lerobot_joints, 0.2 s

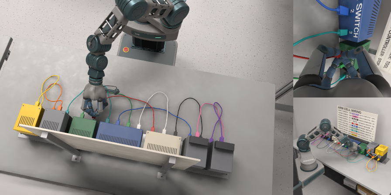R joints -61 108 44 96 -31 5 11, 630 -136 59, 70 -1 -72, 50 -71 49, 9, tips 0 -19 155, 9 0 150, 0 9 150, -20 0 156. Torso joints 581. Base. Camera 927 152 1248, -33 -5 -94, -17 98 1
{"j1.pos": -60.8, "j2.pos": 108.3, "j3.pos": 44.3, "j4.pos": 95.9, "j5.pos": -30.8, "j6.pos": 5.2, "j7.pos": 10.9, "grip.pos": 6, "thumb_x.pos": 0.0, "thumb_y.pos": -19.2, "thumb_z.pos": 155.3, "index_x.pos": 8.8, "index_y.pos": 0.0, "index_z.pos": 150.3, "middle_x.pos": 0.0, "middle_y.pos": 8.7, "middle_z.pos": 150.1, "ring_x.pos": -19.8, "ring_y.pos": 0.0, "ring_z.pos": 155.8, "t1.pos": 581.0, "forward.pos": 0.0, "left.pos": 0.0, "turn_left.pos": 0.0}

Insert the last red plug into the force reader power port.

{"j1.pos": -60.3, "j2.pos": 107.3, "j3.pos": 44.7, "j4.pos": 95.1, "j5.pos": -30.6, "j6.pos": 5.5, "j7.pos": 11.4, "grip.pos": 0, "thumb_x.pos": 0.0, "thumb_y.pos": 2.1, "thumb_z.pos": 142.9, "index_x.pos": -11.5, "index_y.pos": 0.0, "index_z.pos": 135.4, "middle_x.pos": 0.0, "middle_y.pos": -10.6, "middle_z.pos": 135.7, "ring_x.pos": 15.2, "ring_y.pos": 0.0, "ring_z.pos": 130.8, "t1.pos": 581.0, "forward.pos": 0.0, "left.pos": 0.0, "turn_left.pos": 0.0}
